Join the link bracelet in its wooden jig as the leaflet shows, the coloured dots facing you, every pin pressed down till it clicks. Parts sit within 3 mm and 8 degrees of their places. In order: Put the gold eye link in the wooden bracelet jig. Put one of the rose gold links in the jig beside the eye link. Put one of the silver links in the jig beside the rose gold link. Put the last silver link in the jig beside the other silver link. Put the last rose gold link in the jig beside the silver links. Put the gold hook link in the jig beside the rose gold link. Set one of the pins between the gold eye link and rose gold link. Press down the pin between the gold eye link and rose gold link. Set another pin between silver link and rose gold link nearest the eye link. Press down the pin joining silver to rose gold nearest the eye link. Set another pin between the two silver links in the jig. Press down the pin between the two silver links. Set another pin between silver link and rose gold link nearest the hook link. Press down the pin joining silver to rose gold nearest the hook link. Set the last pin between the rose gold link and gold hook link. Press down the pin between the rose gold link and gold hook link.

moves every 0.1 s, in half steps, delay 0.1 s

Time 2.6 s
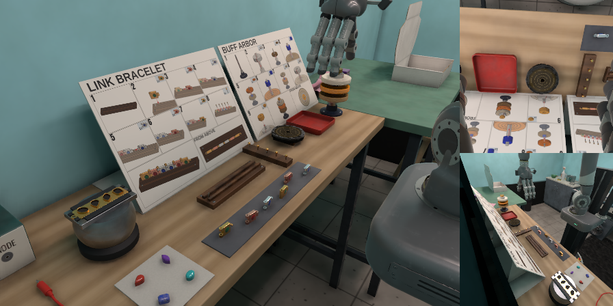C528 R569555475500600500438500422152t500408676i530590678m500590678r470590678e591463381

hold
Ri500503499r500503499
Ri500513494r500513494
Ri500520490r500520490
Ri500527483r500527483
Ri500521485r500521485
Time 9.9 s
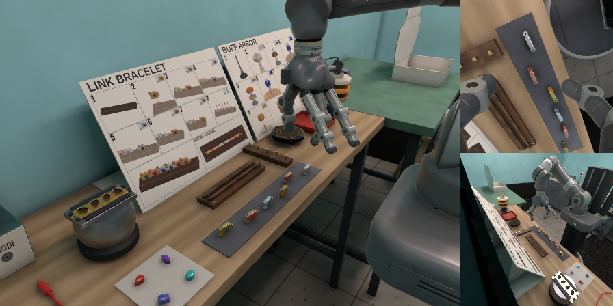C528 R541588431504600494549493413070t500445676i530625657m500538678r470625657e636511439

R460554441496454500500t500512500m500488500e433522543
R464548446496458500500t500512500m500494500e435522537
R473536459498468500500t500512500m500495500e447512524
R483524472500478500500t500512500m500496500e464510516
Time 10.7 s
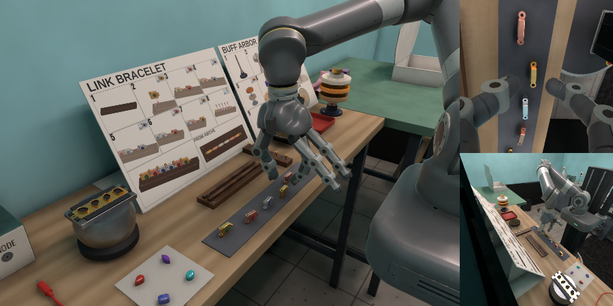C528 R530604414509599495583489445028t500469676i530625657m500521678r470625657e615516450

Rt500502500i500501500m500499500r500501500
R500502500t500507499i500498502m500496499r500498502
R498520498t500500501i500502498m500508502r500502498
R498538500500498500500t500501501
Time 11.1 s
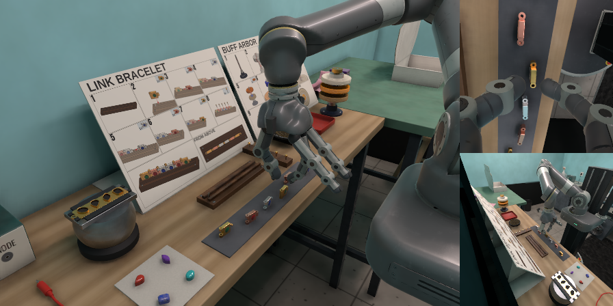C528 R530604414509599494583489445015t500476675i530623658m500515677r470623658e615516450

R498534500
R500520500i500503497m500502501r500503497
hold
R500502500
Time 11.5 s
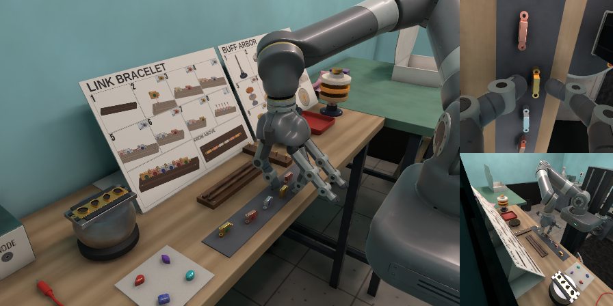C528 R529610414509599494583489445020t500477676i530622659m500520678r470622659e613518451

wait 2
Rt500504500i500502498m500497500r500502498
Rt500505500m500495500
Rt500506500m500495500
Rt500505500i500503497m500495500r500503497
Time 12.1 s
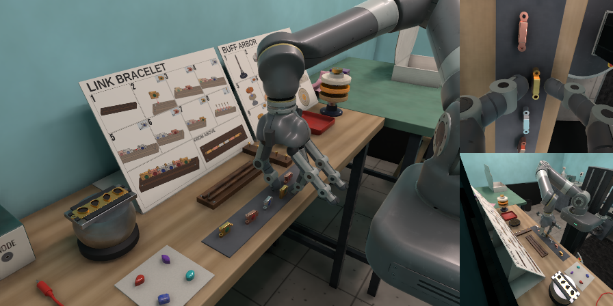C528 R529611414509599494583489445015t500480676i530622660m500518678r470622660e613519451

Rt500505500m500495500
Rt500505500m500495500
Rt500503500m500498500
Rt500503499i500503497m500495498r500503497
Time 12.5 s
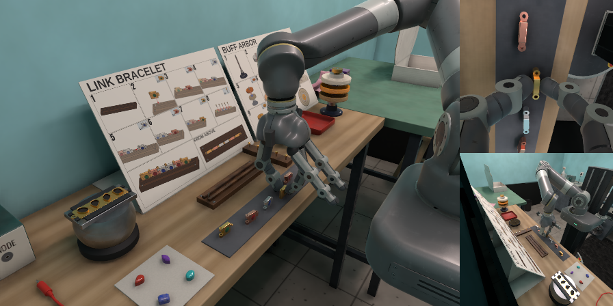C528 R529611414509599494583489445006t500484676i530621660m500514678r470621660e613519451

Rt500506497i500499500m500490495r500499500
Rt500508496i500496504m500486494r500496504
R500498500i500494505r500494505
R500480500t500509496i500494504r500494504e506500499
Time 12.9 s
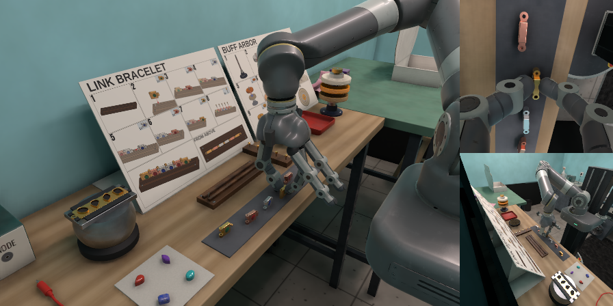C528 R529611414509599494583489445003t500486676i530617664m500512678r470617664e613519451

R498460500i500494504r500494504e509488493
R482454498500502500500i500495504r500495504
R462456496i500493504r500493504
R436462495500504500500
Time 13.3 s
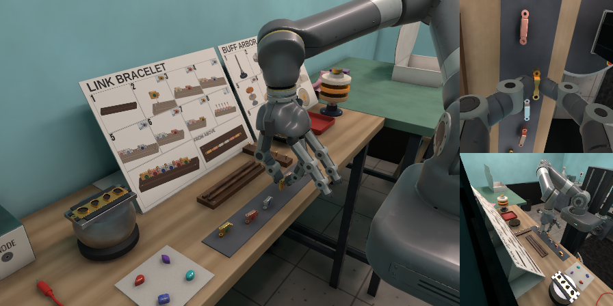C528 R528604414509599494583490445003t500486676i530610669m500512678r470610669e613516450

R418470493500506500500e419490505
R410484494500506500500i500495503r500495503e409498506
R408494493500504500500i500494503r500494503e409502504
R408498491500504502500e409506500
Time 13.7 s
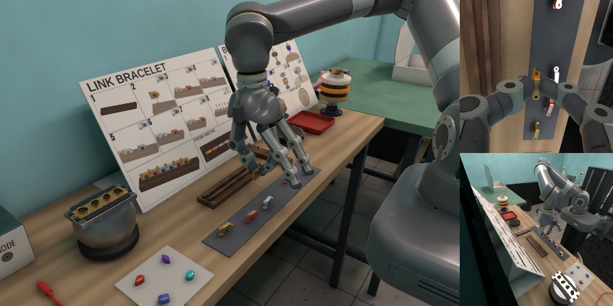C528 R511597413509599494581489442003t500486676i530603673m500512678r470603673e597513451

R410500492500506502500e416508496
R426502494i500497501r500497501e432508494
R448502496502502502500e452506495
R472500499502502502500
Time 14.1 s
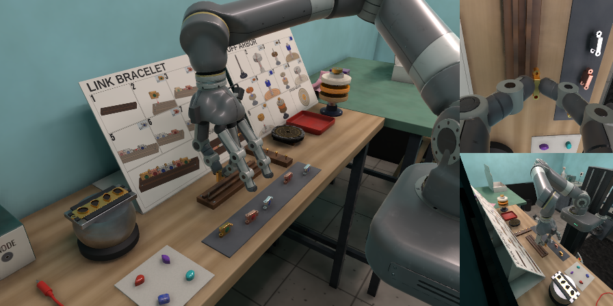C528 R492597411509599493578488439003t500486676i530597675m500512678r470597675e578515450

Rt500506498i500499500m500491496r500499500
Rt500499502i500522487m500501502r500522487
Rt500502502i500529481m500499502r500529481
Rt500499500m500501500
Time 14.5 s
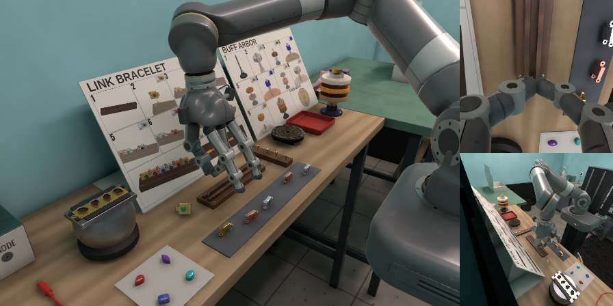C528 R489597411509599494578489438000t500489675i530600674m500508677r470600674e575515449

Rt500505498i500508494m500493497r500508494
Rt500502499m500495498
Rt500485506i500499501m500514505r500499501
Rt500454509i500501499m500547508r500501499
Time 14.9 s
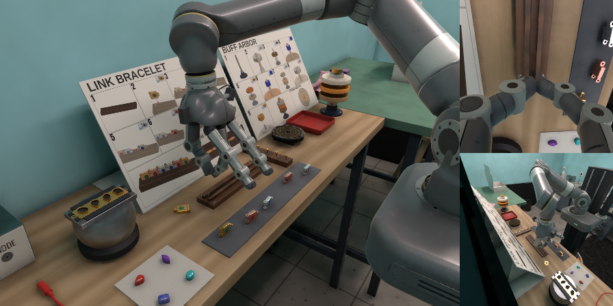C528 R489597411508599494578490438000t500489676i530622659m500508678r470622659e575515449

Rt500434504i500503498m500560505r500503498
Rt500441498m500555498
Rt500461493m500538493
Rt500477492m500525493
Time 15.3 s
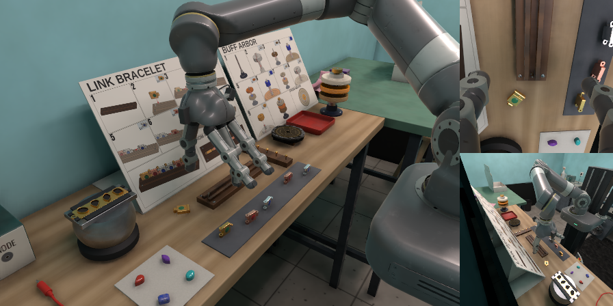C528 R489597411508599494578490438123t500426683i530624658m500572684r470624658e575515449

Rt500485494i500502498r500502498
hold
R494496497500508500500t500503498i500502498m500494499r500502498
R485486490500524502500t500510499m500488500
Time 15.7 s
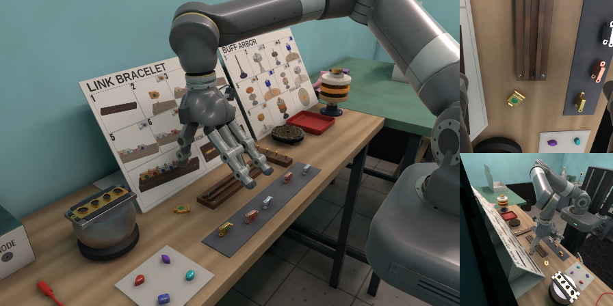C528 R489597411508599494578490438152t500409676i530623659m500589678r470623659e575515449

R474494483502542502500t500510500m500489500
R460524477504562502500t500510499m500489499e466522502
R451546472504574502500t500508500m500489500e453538505
R449550468504576502500t500507500m500489500e449540502
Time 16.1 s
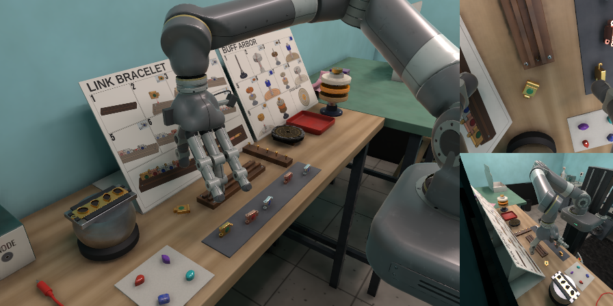C528 R482599407504600493549492413128t500422676i530622659m500573678r470622659e570516449

R457544471504570502500t500506500m500488500
R466538478504554502500t500507500m500488500
R478526485502534502500t500508499m500488500
R491512493500516502500t500508499m500488500
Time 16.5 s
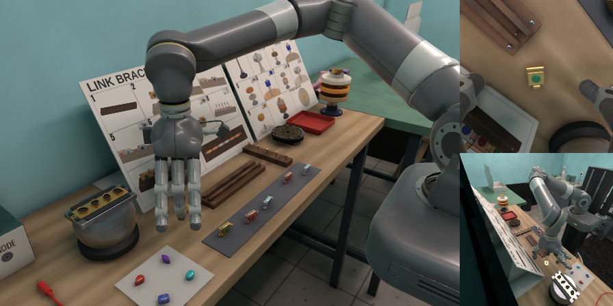C528 R473608402501600495507495400108t500429677i530622659m500560678r470622659e560523448

Rt500508500m500488498
R500500500t500509500m500488492
Rt500510500m500488486
R500500500t500510500m500488485
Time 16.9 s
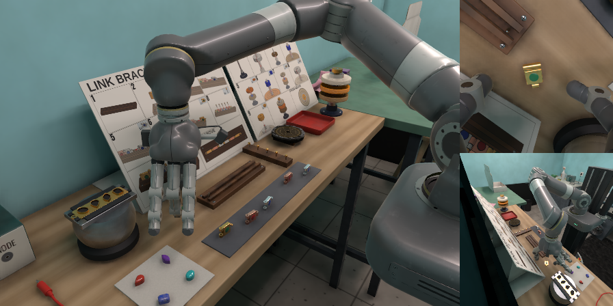C528 R472609401500600495500495400080t500439676i530622659m500542673r470622659e559524448

Rt500510500m500489490
Rt500510497m500490496
Rt500512490m500492499
Rt500512486
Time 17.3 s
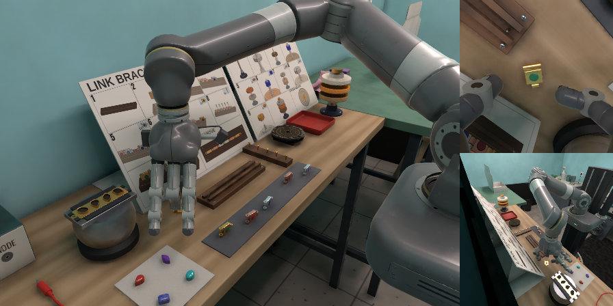C528 R472609401500600495500495400054t500451675i530622659m500528660r470622659e559524448

Rt500511485
Rt500510490
Rt500508495
Rt500506499
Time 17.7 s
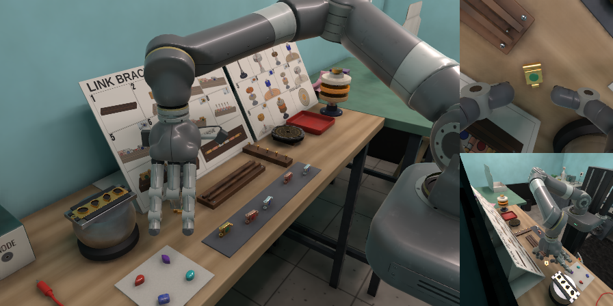C528 R472609401500600495500495400035t500467658i530622659m500525660r470622659e559524448

R500506500t500505501
R500518502i500503497r500504497
R500530502t500503500e495520506
R500532502i500504497r500502498e491524505
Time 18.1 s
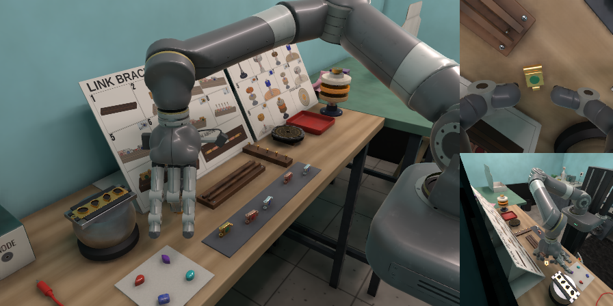C528 R472612401500600495500495400030t500472658i530622659m500525660r470624658e559525449

R500530500
R500520498500500500500i500502498
R500512500
R500506502
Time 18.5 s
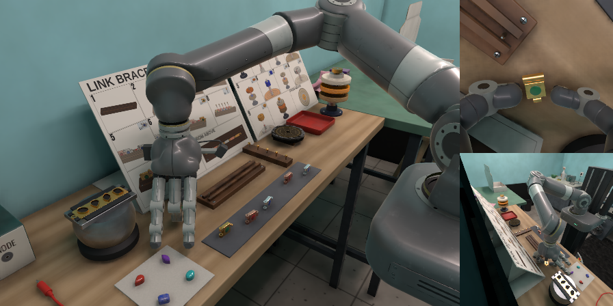C528 R472618401500600495500495400028t500473658i530625657m500525660r470625657e557529450

hold
hold
Rt500504501m500495500
hold
Rm500495500
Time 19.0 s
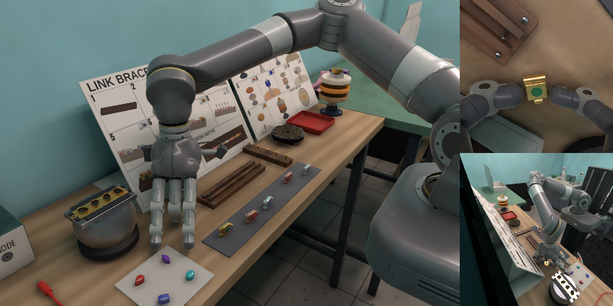C528 R472618401500600495500495400024t500475658i530625657m500523660r470625657e557529450

R500502498t500503500m500495500
Rt500503500m500495500
Rt500499499m500499499
Rt500501499i500496503m500497498r500496504
Rt500501498i500493506m500496497r500493506
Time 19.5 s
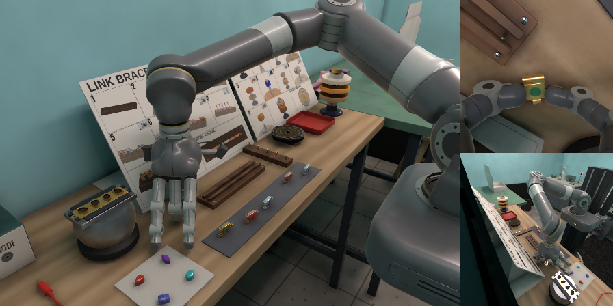C528 R472618401500600495500495400018t500477658i530625657m500519661r470625657e557529450

Rt500503499i500493506m500495498r500493506
Ri500492506r500492506
Ri500492506r500492506
Ri500492506r500492506
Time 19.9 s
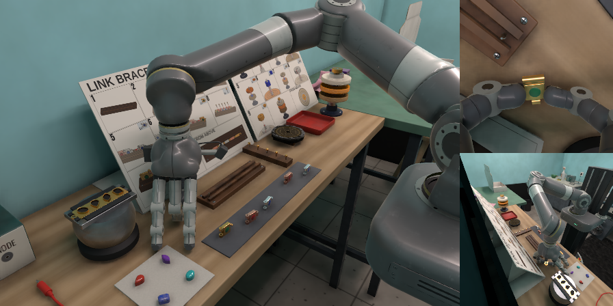C528 R472618401500600495500495400017t500477657i530617663m500518659r470617663e557529450

Ri500492505r500492505
Ri500493505r500494504
hold
Rt500503499i500494503m500496499r500494504
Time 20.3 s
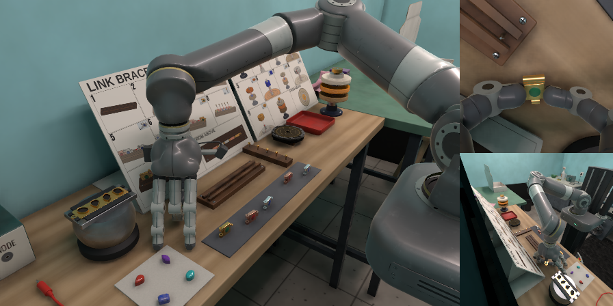C528 R472618401500600494500494400016t500477657i530609669m500517659r470609669e557529450

Ri500497501r500495503
hold
Rt500503499i500494503
R500502502i500493504
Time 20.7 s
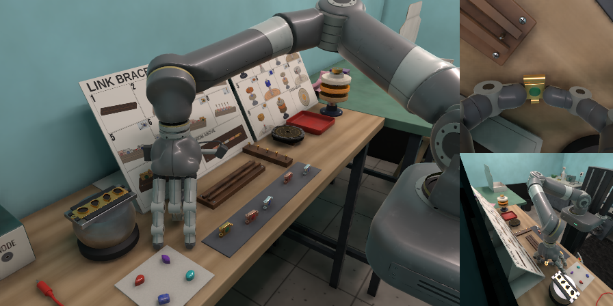C528 R472618401500600494500494400016t500478657i530607670m500517660r470607670e558529450

R500498502
R500492502
R500486502t500503499m500496499r500497502
R500482500
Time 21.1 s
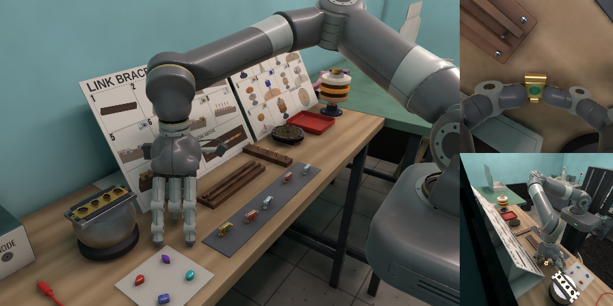C528 R472616401500600494500494400015t500478657i530602673m500516660r470605672e558529450

R500478500
R500478500t500504499m500495498
hold
hold
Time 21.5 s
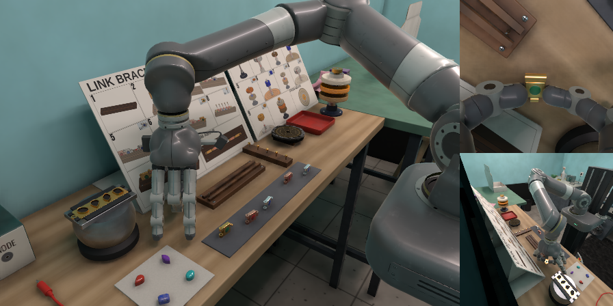C528 R472613401500600495500495400014t500479658i530601674m500516660r470603673e558525449

R500500500
hold
R505492494500504500500
R512472485500510500500e510492501
R523456472500518500500e516484500
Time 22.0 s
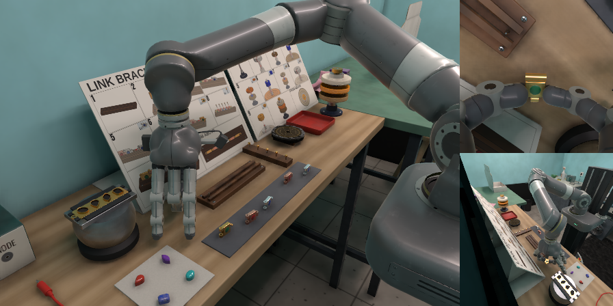C528 R472612400500600495498495400014t500479658i530601674m500517661r470603673e559525449

R535450460500528500500e519476496
R540458448500534500500e517476496
R543476445500536498500e510486499
R542496447500536498500e506498503
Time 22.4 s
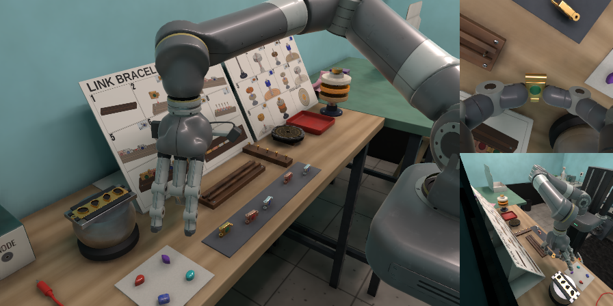C528 R479602392498600495479495402014t500479658i530601674m500517661r470603673e562520448

R542512447498536500500e502508504
R542524447498536500500e496514504
R542538447498536498500e487520505
R538542450498534500500e485524504
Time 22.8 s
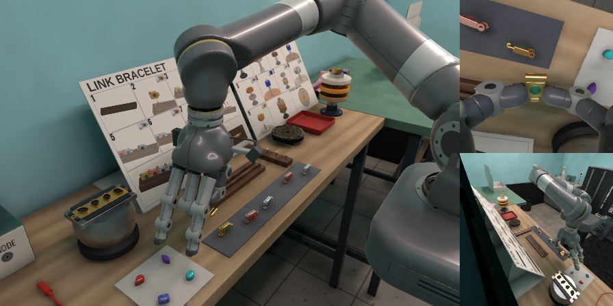C528 R489604380497600496452495412014t500479658i530601674m500517661r470603673e563521449

R531538461500526500500e485522504
R521532474500516500500
R510528487498508500500
R504524498
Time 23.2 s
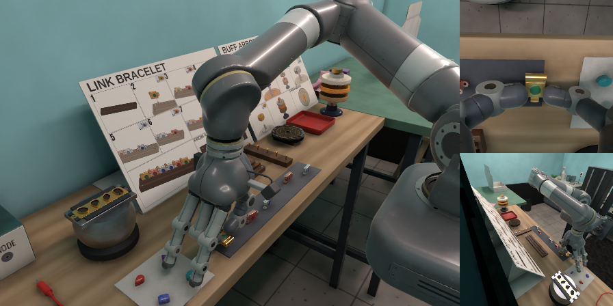C528 R495612371497600497436495424014t500479658i530601674m500517661r470603673e559526449

R502516502
R500508500
hold
R500502500
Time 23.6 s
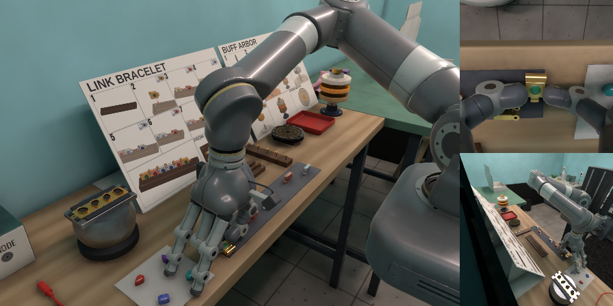C528 R496616371497600496435495424014t500479658i530601674m500517661r470603673e559527450

hold
hold
Rt500502499m500496498
Rt500501500m500499500
Rt500499500m500501500
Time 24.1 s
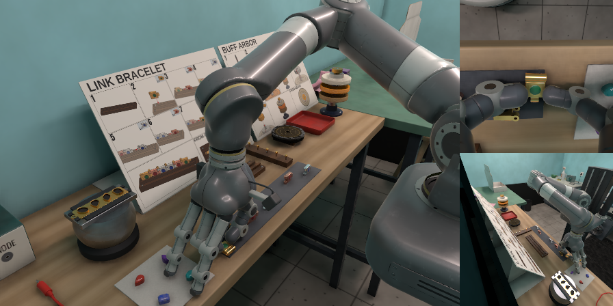C528 R496616371496600495435494424014t500479658i530601674m500517661r470603673e559528450

Rt500497500m500503500
Rt500495500m500505500
Rt500493500i500505498m500508500r500504498
Rt500496500i500507496m500506500r500507495
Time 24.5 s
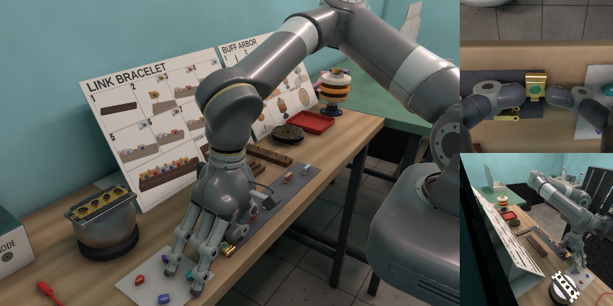C528 R496616371496600495435494424019t500477658i530601674m500519661r470603673e559528450

Ri500521485r500513491
Ri500516488r500511492
Ri500514489r500513490
Rm500500499r500509493
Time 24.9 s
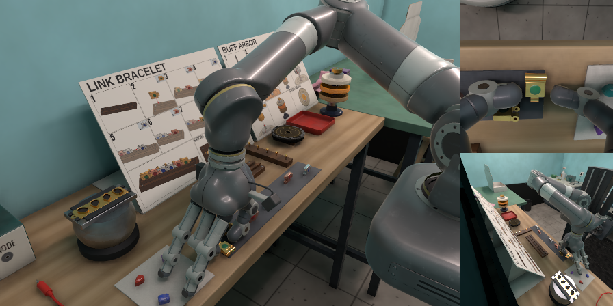C528 R496616371497600496435494424029t500473658i530617663m500525661r470615665e558528450

Ri500504497
R500496500r500503497
R500486500
R500472500r500503497
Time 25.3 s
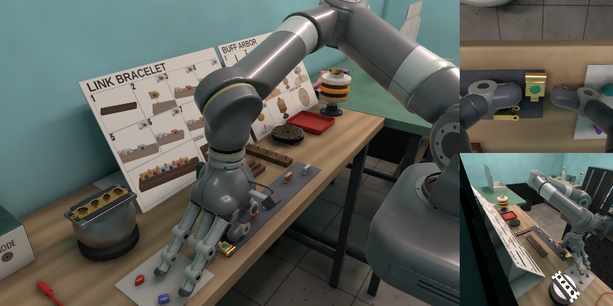C528 R496615371497600496435495424029t500473658i530624657m500525660r470622659e558527450

R500458500
R500458500r500504496e508484497
R500478500
R500496500
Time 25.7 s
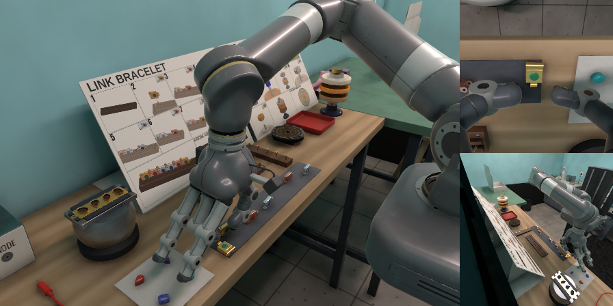C528 R496608371496600496435495424029t500473658i530624657m500525660r470622659e560524449

Rr500503497
hold
R500492500500506500500t500496499m500505500r500503497
R500472500500522500500
R500456500502542498500t500496500
